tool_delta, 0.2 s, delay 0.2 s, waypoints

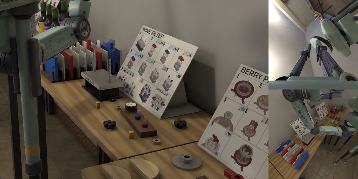R -364 29 1629, -61 -2 -79, 48 79 -38, 15. Base. Camera 655, 1 34 94, 100 -3 0

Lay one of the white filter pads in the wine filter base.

R593474493521545541500 B500500500
